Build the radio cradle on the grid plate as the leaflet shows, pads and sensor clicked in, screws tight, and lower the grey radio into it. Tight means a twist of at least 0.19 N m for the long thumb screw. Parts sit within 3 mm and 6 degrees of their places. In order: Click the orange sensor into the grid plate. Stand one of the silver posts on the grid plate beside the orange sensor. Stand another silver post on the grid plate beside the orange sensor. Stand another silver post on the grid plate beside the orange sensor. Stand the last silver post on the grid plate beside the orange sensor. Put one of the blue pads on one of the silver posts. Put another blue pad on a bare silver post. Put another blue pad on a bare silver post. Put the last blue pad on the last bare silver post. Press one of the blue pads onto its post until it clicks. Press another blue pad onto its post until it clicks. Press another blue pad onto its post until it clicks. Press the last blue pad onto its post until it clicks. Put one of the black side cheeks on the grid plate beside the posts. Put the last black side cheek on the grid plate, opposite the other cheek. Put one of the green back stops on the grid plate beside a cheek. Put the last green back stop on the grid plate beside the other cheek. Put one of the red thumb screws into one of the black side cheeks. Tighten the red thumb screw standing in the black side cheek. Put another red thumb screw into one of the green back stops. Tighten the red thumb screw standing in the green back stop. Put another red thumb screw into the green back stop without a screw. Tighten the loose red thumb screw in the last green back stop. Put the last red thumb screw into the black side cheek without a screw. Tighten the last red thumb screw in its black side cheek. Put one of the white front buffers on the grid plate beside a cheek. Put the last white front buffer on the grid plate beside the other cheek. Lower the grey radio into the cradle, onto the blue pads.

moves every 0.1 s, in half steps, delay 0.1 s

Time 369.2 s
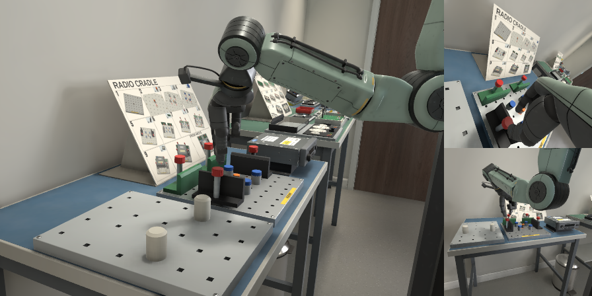C514 R501549441501600503490497599017t519531648i520581650m508553590r487548580e591512408

Rt500498501i500504501m500500502
Rt500487502i501514502m499502517
Rt500472502i504528502m498523545
Rt501467500i508535499m499549554
Rt500471497i508526497m500560537
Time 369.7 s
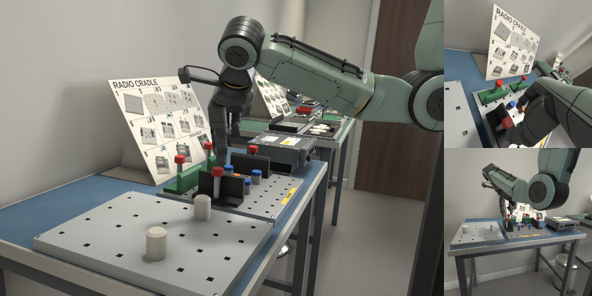C514 R501549441501600503490497599055t519510651i523604653m506564626r487548580e591512408

Rt500483497i506515497m502543513
Rm502523501
Rm501513499
hold
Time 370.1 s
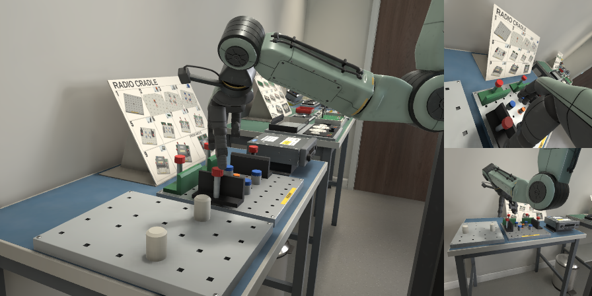C514 R501549441501600503490497599115t519488648i530625649m508618650r487548580e591512408

R498498495500496500500t500507501i500494501m500494500
R495494487500488500500t500510501i500491501m500488500
R491492476500480500500t500512500i500489500m500488500
R489494466500474500500t500511500i500490500m500490500
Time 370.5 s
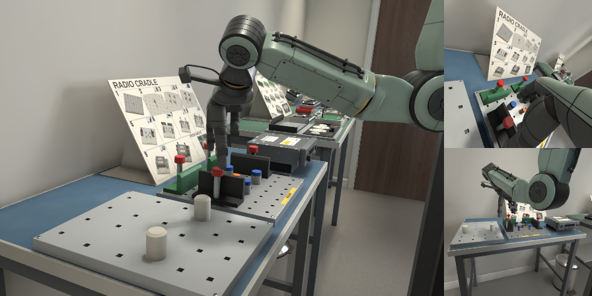C514 R500548439501600503486497599105t520494649i530619650m508617650r487548580e592512408

R486496458500466500500t500510500i500490500m500490500
R482498452497460501500t500510500i500490500m500490500
R478498446497456501500t500511500i500490500m500490500
R477498444498452499500t500511500i500490500m500489500
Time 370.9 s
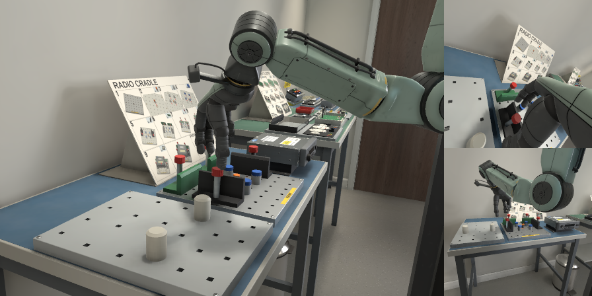C514 R497547430500600503461497592078t520507649i530605650m508603650r487548580e596513407

R476498441497450501500t500511500i500490500m500489500
R477500439497452501500t500510500i500490500m500489500
R477502439497452501500t500509500m500495500
R476502441497450501500t500502500i500495500m500496500
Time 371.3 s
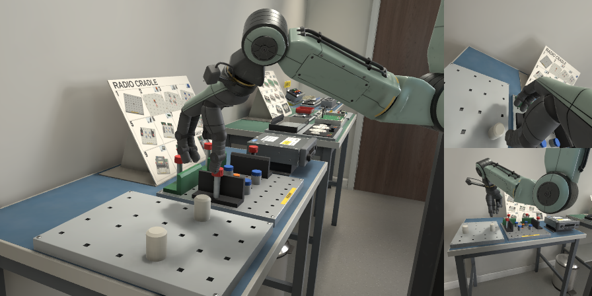C514 R492547417500600503431498572051t519521649i530592650m508589650r487548580e599513407

R476502441497450501500t500502500i500496500
R477502439497450501500i500498500r500500499
R477504439498450499500t500507499i500496499m500497499r500500497
R476506441498450499500t500501500i500499500m501500500r500501500
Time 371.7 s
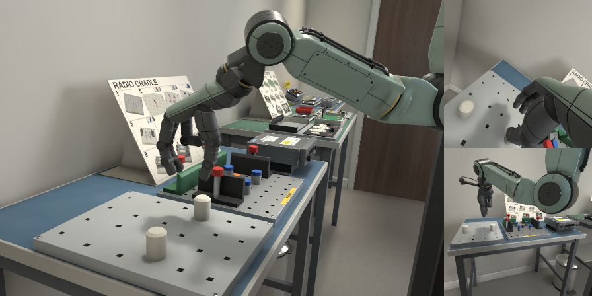C514 R487547404499600502409499541042t520525649i530586650m508585650r487548580e599513407

R476508441497450501500m500501500r500500501
R475510443497452501500
R476512445498454499500
R480514452496460498500
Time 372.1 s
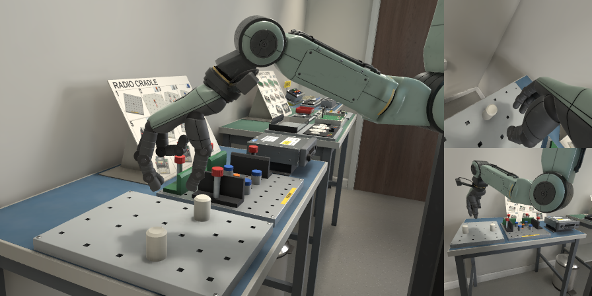C514 R482549391499600502400499504040t519527649i530585650m508586650r487548580e595513406

R484516458496466498500
R486522467498472499500
R490526478497480501500
R496528489497490501500
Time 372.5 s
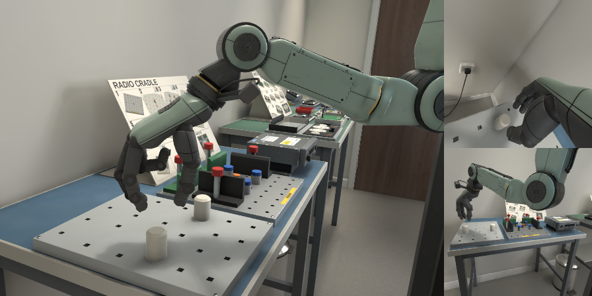C514 R478553381500600501403500477040t519527649i530585650m508586650r487548580e590512405

R499524497
R500512500500500500500
hold
hold
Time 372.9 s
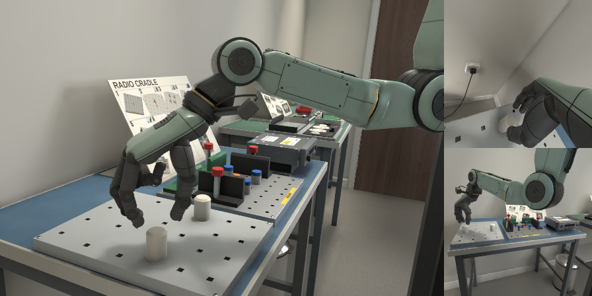C514 R478557380500600500404500473040t519527649i530585650m508586650r487548580e589512405

hold
R502524501
R502548501
R500552500
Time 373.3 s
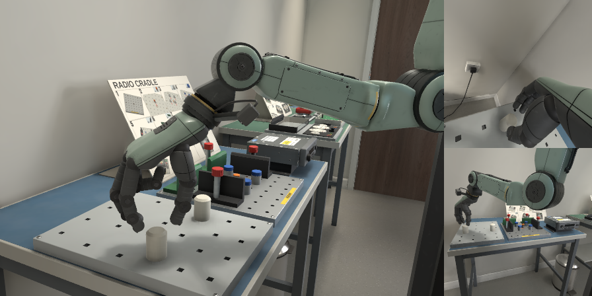C514 R478561380500600500404500473040t519527649i530585650m508586650r487548580e590512406

R500540500t500502500i500498500m500499500
R500524500t500505500i500495500m500496500
Ri500495500m500496500
Rt500504500i500495500m500496500
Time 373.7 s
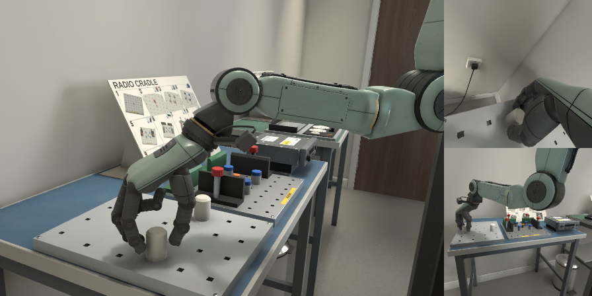C514 R478569380500600500404500473032t520530649i530581650m508582650r487548580e590512406

Rt500504500i500495500m500496500
Rt500504500i500494500m500496500
Rt500499500i500499500m500496500
Rm500496500
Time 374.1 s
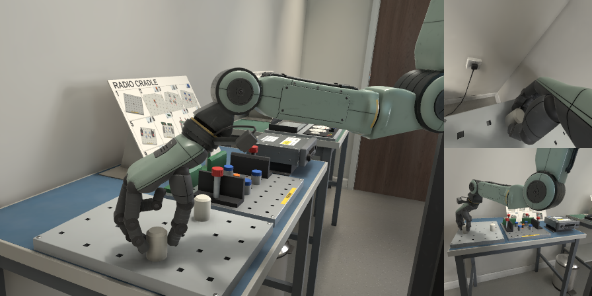C514 R478568380500600500404500473028t519532649i531578651m508578650r487548580e590512406

Rt500505499i500496499m500499500
Rt501513497i500492498m500498498r500500497
Rt501516497i499491498m500496498r500500496
R502496501m500495498
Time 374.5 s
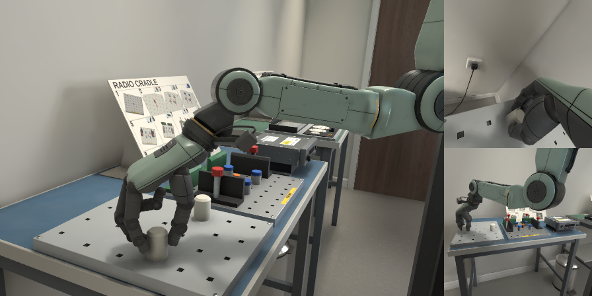C514 R478568380500600500404500473025t519533648i531577650m508578649r487548578e590512406

R504480502t502514497i498491498r500500496
R509466509500498500500m500494498
R528468530500494500500t502514496r500500497
R549478551500488500500t502515496i499490497m500493498r500501497
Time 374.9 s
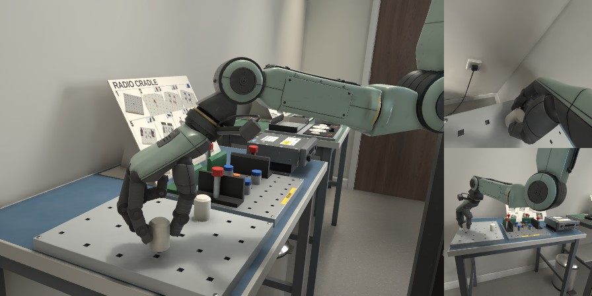C514 R479564381500600500404500472025t519534649i531577651m508578649r487548573e591512406

R569486571500480500500t503517495i498489496m500492497r500501497
R582488586500476500500t503519495i498488496r500501497
R585494589500476500500r500501497
R582498586501478498500r500501498
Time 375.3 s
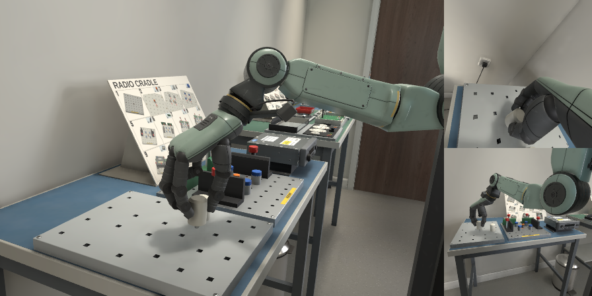C514 R495560398499600500409499458024t519534649i531577650m508577649r487550570e604513408

R579500582501478498500r500502498
R576500579501478498500
R575502578501478498500
R573502577502480496500
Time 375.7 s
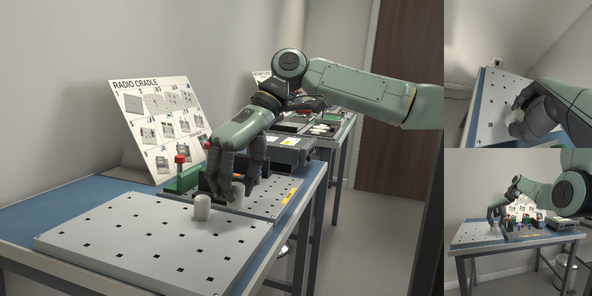C514 R512560416498600499418498443024t519534649i531577650m508577649r487552567e614513405

R573504577502480496500
R567506570501480498500
R558508561501482498500
R543514546502488496500
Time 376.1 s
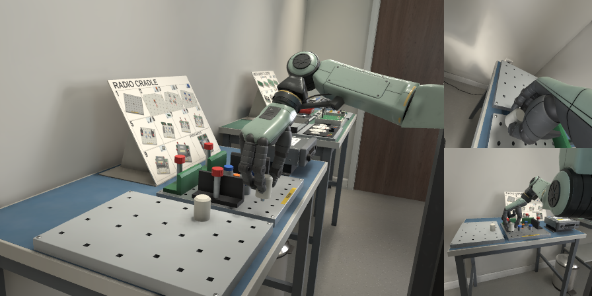C514 R527561431497600499427497432024t519534649i531577650m508577649r487552567e613513402

R525522527502494496500
R511518514502496496500
hold
hold
